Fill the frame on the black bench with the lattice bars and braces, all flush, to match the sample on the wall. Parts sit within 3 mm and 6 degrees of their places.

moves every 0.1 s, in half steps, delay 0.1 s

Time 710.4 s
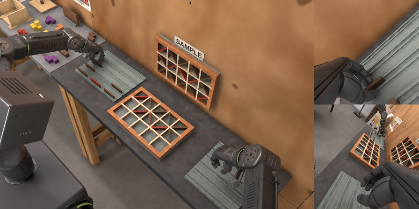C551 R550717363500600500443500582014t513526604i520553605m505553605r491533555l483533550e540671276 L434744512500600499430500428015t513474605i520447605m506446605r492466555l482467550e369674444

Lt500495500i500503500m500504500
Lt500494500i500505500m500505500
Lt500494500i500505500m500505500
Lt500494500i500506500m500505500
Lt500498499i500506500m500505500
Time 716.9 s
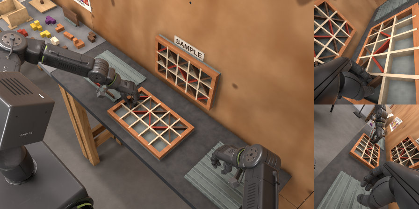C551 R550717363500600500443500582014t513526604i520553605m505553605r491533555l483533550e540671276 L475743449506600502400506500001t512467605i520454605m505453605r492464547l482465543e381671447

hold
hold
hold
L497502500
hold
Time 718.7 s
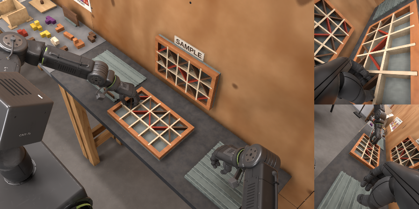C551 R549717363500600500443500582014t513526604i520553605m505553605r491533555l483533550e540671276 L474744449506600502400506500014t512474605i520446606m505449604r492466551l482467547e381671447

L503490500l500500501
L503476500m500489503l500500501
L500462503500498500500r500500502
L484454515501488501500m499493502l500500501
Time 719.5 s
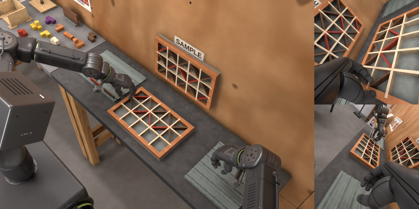C551 R550717363500600500443500582014t513526604i520553605m505553605r491533555l483533550e540671276 L467735455504600503402505483017t513475605i520446606m505443606r492466555l482467550e372668445

L421494565497454503500
L420496566497454503500
L420496566498454504500
L419498565498452504500
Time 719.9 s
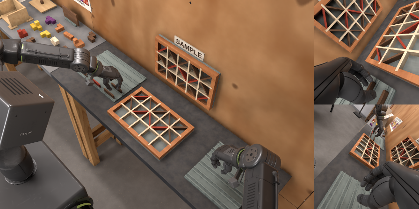C551 R550717363500600500443500582014t513526604i520553605m505553605r491533555l483533550e540671276 L456735465503600502408503461016t513475605i520446606m506446606r492466555l482467550e363670442

L420500564498452504500
L422504562498454504500
L426508558498458504500
L438516548500466503500
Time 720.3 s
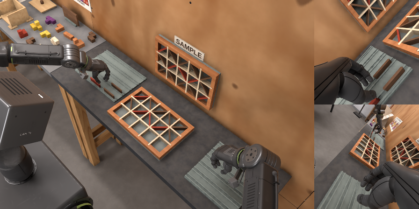C551 R550717363500600500443500582014t513526604i520553605m505553605r491533555l483533550e540671276 L441735476500600500423501436016t513475605i520446606m506446606r492466555l482467550e354673438

L454522536500474503500
L472520520
L487512509500492500500
hold
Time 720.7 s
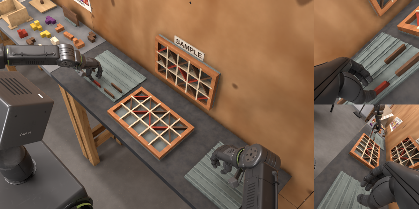C551 R550717363500600500443500582014t513526604i520553605m505553605r491533555l483533550e540671276 L435738481499600500431500428016t513475605i520446606m506446606r492466555l482467550e352674437

hold
hold
L499508496
L497520494500502500500
L497528494
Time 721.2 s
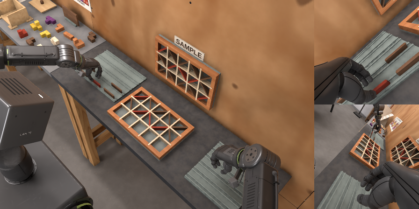C551 R550717363500600500443500582014t513526604i520553605m505553605r491533555l483533550e540671276 L435739481500600500431500428016t513475605i520446606m506446606r492466555l482467550e352674437

L497528494
L499518496
hold
hold
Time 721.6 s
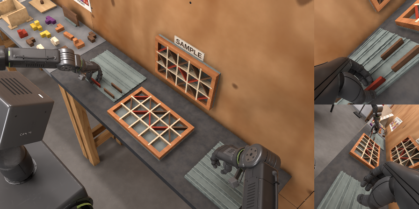C551 R550717363500600500443500582014t513526604i520553605m505553605r491533555l483533550e540671276 L435743481500600500430500428016t513475605i520446606m506446606r492466555l482467550e353675437

hold
hold
Lt500494500i500506500m500506500
hold
Lt500493500i500506500m500506500
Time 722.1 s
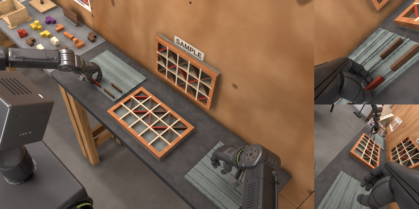C551 R550717363500600500443500582014t513526604i520553605m505553605r491533555l483533550e540671276 L435744480500600500430500428011t513472605i520449606m506449606r492466555l482467550e353675437

Lt500493499i500506499m500506499
Li500506499m500506499
Lt500494498i499503499m499503499
Lt501489496i498504498m499504497r500500498l500500498
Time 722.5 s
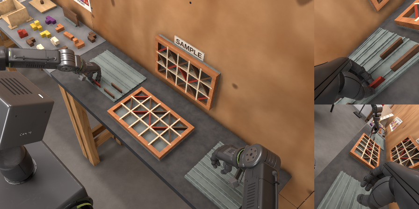C551 R550717363500600500443500582014t513526604i520553605m505553605r491533555l483533550e540671276 L435743480500600500430500428003t512469605i521454606m506454606r492466555l482467550e353675437

Lt502484493i498506497m499506496
Lr500500497l501500498
Lt502486495l501500498
Lr500500498
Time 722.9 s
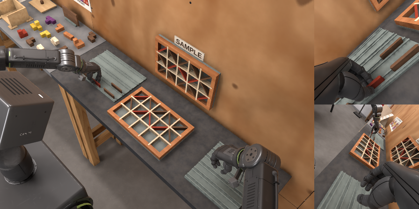C551 R550717363500600500443500582014t513526604i520553605m505553605r491533555l483533550e540671276 L435743480500600500430500428001t513467604i520453605m506453605r492466553l483467548e353675437

Lr500500498l500500498
L500490497
L500472497r500500498l500500498
L511452485501496499500
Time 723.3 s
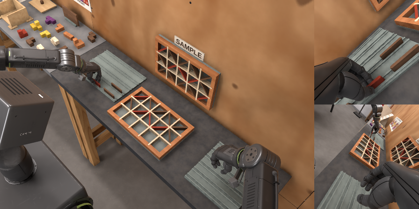C551 R550717363500600500443500582014t513526604i520553605m505553605r491533555l483533550e540671276 L435743480500600500430500428001t513467605i520454605m506453605r492466551l483467546e353675437

L528438462500490497500r500500498l500500498
L550440436500484497500e523484511
L570456413500476497500e545476524
L583476398501472499500r499499499l500499499
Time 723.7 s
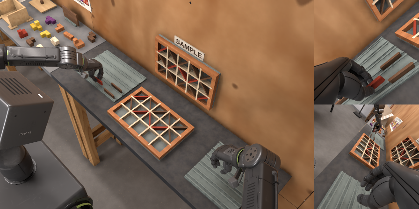C551 R550717363500600500443500582014t513526604i520553605m505553605r491533555l483533550e540671276 L440734474501600500435501424001t513467605i520454605m506453605r492466549l482467544e352674437

L590492390502470496500
L593498388502468496500
L597500386502468496500
L600500387502468496500r500499499l500499499e661472533
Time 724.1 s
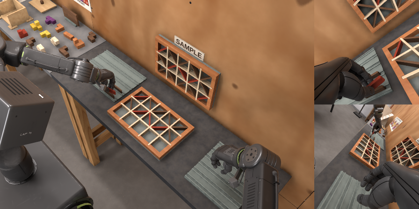C551 R550717363500600500443500582014t513526604i520553605m505553605r491533555l483533550e540671276 L455733457502600501448502414001t513467605i520454605m506453605r491466548l482466543e366670443

L598500385502470496500e679454517
L595498388500470494500e693432494
L594496389500468497500e697422471
L594496392500468497500e701416443
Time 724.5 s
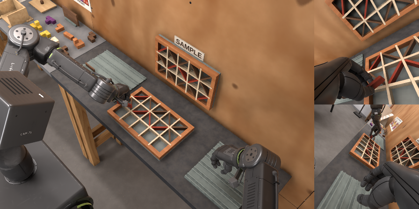C551 R550717363500600500443500582014t513526604i520553605m505553605r491533555l483533550e540671276 L472733439504600503464504407001t513467605i520454605m506453605r492465547l482465543e393664447

L595498391500468497500e697422417
L594498389502468496500e684434397
L594498386502468496500e668448382
L590500387502470496500e650460368
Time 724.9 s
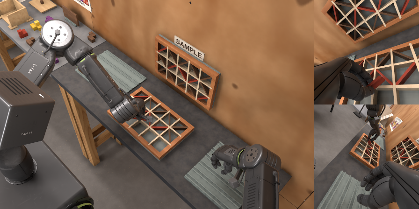C551 R550717363500600500443500582014t513526604i520553605m505553605r491533555l483533550e540671276 L489733420505600504484505401001t513467605i520454605m506453605r492465547l482465543e432649432

L587506390502470496500e630480370
L573516405500474497500e604506391
L555526427500480497500e575524419
L532526452500488497500e547526450
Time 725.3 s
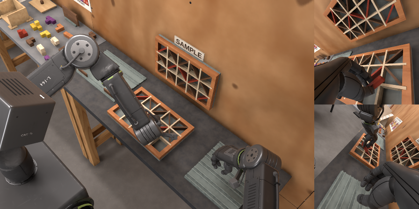C551 R550717363500600500443500582014t513526604i520553605m505553605r491533555l483533550e540671276 L502734405506600506499506400001t513467605i520454605m506453605r492465547l482465543e448647416

L514520477
hold
L499502499499500499500
hold
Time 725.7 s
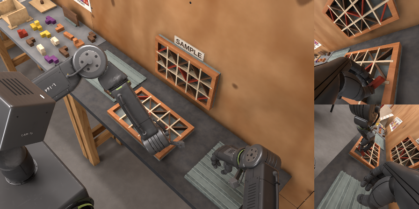C551 R550717363500600500443500582014t513526604i520553605m505553605r491533555l483533550e540671276 L505737401506600507503506400001t513467605i520454605m506453605r492465547l482465543e454650410

hold
hold
hold
L496498501
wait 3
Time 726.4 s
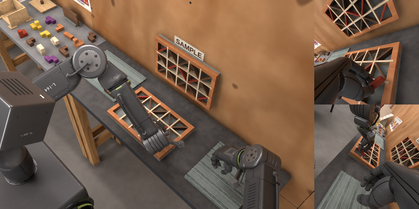C551 R550717363500600500443500582014t513526604i520553605m505553605r491533555l483533550e540671276 L505737401506600506502506400001t513467605i520454605m506453605r492465547l482465543e453650410

L494502500499504493500e495506512
L490504498498508489500e489510523
L489506497498510489500e489514526
L490508498
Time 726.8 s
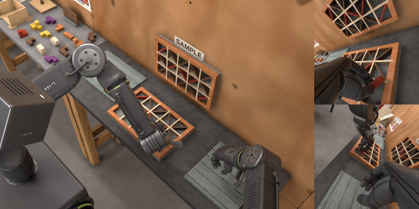C551 R550717363500600500443500582014t513526604i520553605m505553605r491533555l483533550e540671276 L505738401510599505500505400001t513467605i520454605m506453605r492465547l482465543e453650412

L490508498500506503500
L490506498501504507500
L490506498501502513500
L492504500501500513500e508500488
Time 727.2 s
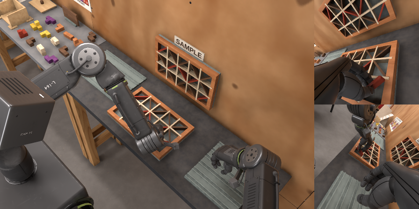C551 R550717363500600500443500582014t513526604i520553605m505553605r491533555l483533550e540671276 L503739400509600505497505400001t513467605i520454605m506453605r492465547l482465543e452652414

L494502503499496511500
L494500503501492507500e509496484
L494500503500490506500
L497500503500488503500e508496485
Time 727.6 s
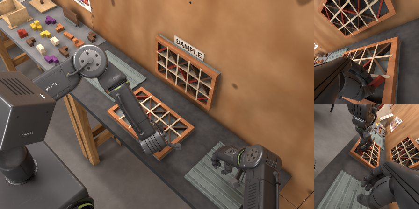C551 R550717363500600500443500582014t513526604i520553605m505553605r491533555l483533550e540671276 L503740401503600505499505400001t514467605i521453605m506453605r492465547l482465543e453652412

L497500503500496503500
L499500501500504500500
L499500499500510500500e498504504
L497500497500510500500e498508507
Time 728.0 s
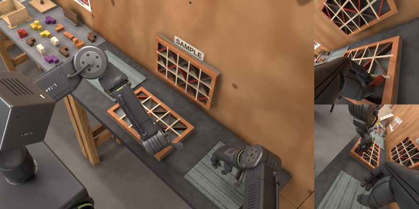C551 R550717363500600500443500582014t513526604i520553605m505553605r491533555l483533550e540671276 L503740401502600505500505400001t514467605i521453605m506453605r492465547l482465543e454651410

L499502499500504503500e501510504
L500504500500500503500t500487495i498507497r500499500e506510497
L500508500500496503500
L499514499
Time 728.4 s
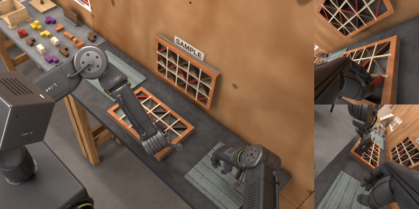C551 R550717363500600500443500582014t513526604i520553605m505553605r491533555l483533550e540671276 L503741401501600505498505400001t513467605i520453605m506453605r492464547l482465543e454652411

L497516500
L497518500
hold
hold
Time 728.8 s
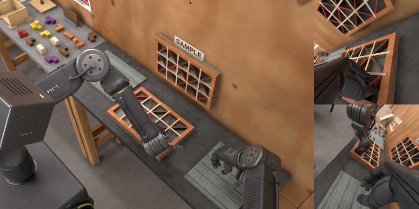C551 R550717363500600500443500582014t513526604i520553605m505553605r491533555l483533550e540671276 L503743401500600505499505400001t513467605i520453605m506453605r492464547l482465542e455654410

hold
L497500500
hold
hold
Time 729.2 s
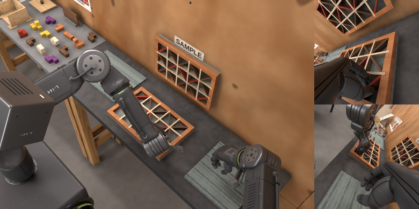C551 R550717363500600500443500582014t513526604i520553605m505553605r491533555l483533550e540671276 L503744401500600505499505400001t513467605i520453605m506453605r492464547l482465542e455655410

Lt500493498i499503499m500504498
L497498500t500499500i500501500m500500501
Lt500501500i500499500m500499500
Lt500501500i500498500m500498500
Lt500502499m500498499
Lt500503500i500497500m500497500
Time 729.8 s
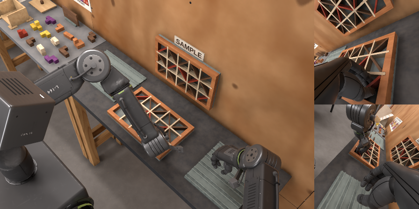C551 R550717363500600500443500582014t513526604i520553605m505553605r491533555l483533550e540671276 L503744401500600505499505400005t513469605i520452605m506452606r492464547l482465542e455655410

Lt500505500i500496500m500494500r500502502l500500502
Lm499493500r500502503l500501503
Lm499493500r500501505l501502505
Lm499493501r500501504l500501503
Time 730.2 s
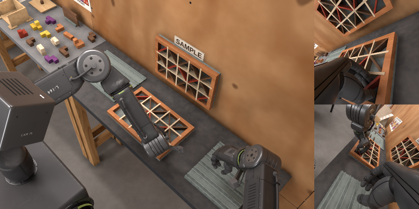C551 R550717363500600500443500582014t513526604i520553605m505553605r491533555l483533550e540671276 L504743401500600505499505400013t513474605i520448605m505450604r492466549l482466545e455654410

L496498501l500500503
L496496504m500493502r500500502l500500502
L496484504r500500502
L494468508m500494503l500500501
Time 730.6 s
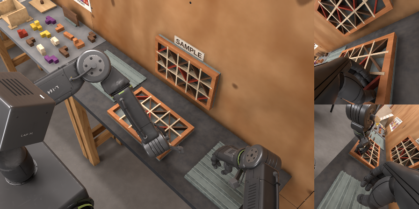C551 R550717363500600500443500582014t513526604i520553605m505553605r491533555l483533550e540671276 L504743401500600505499505400015t513474605i520447605m505447604r492466553l482467549e455654410

L483458526499506499500r500500502l500500501
L463456555499516499500m500501501e450446540
L443464586497526500500m500504499e426442561
L429476607499532501500e410448573
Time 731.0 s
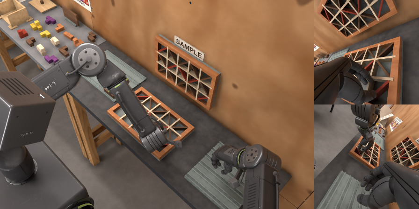C551 R550717363499600500443500582014t513526604i520553605m505553605r491533555l483533550e540671276 L502738404501600505496505400017t513474605i520447605m505442607r492466555l482467550e451650414

L424486616499536501500m500503499e392474592
L423494620499538501500e376494598
L422498623499538501500e358514603
L421498625499538501500e340536600
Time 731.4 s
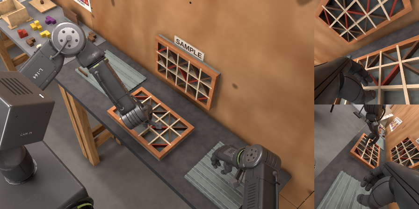C551 R550717363500600500443500582014t513526604i520553605m505553605r491533555l483533550e540671276 L489735424501600503474503403015t513474605i520447605m505446605r492466556l482467550e428644431

L421496625499536501500e325556592
L421498622499536501500e319572576
L420498623499536501500e316580555
L418498624499536501500e323582533
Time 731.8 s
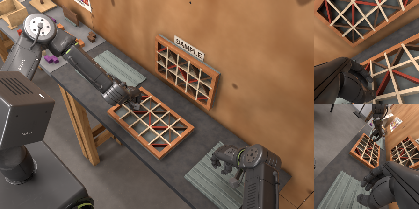C551 R550717363500600500443500582014t513526604i520553605m505553605r491533555l483533550e540671276 L478734442501600501457502410015t513474605i520447605m505447605r492466556l482467550e407650442

L420500623500536500500e338584514
L423506620500536500500e363580500
L432516607500530500500e403564493
L449524584500524500500
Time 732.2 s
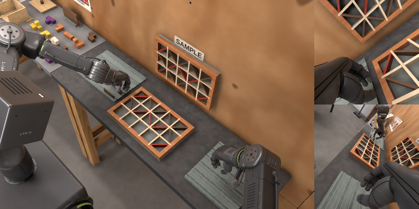C551 R550717363500600500443500582014t513526604i520553605m505553605r491533555l483533550e540671276 L464735464501600500437500422015t513474605i520447605m505447605r492466556l482467550e376666445

L467524553500516500500
hold
L494508508
hold
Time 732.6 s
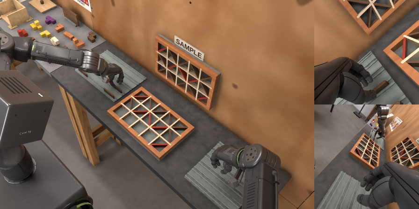C551 R550717363500600500443500582014t513526604i520553605m505553605r491533555l483533550e540671276 L459738473500600499431500428015t513474605i520447605m505447605r492466556l482467550e372669445

hold
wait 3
L499498496
L500498494
hold
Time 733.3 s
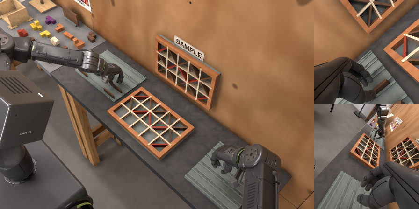C551 R550717363500600500443500582014t513526604i520553605m505553605r491533555l483533550e540671276 L459739473500600499430500428015t513474605i520447605m505447605r492466556l482467550e372669445

L500498497
hold
hold
L499510499
L499520499
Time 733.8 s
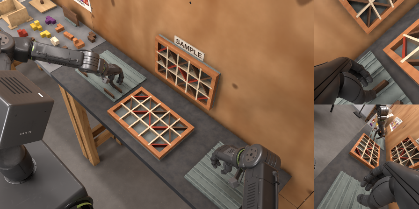C551 R550717363500600500443500582014t513526604i520553605m505553605r491533555l483533550e540671276 L459739473500600499430500428015t513474605i520447605m505447605r492466556l482467550e372669445

L499528499
L499528499503500500500
L499520499
hold
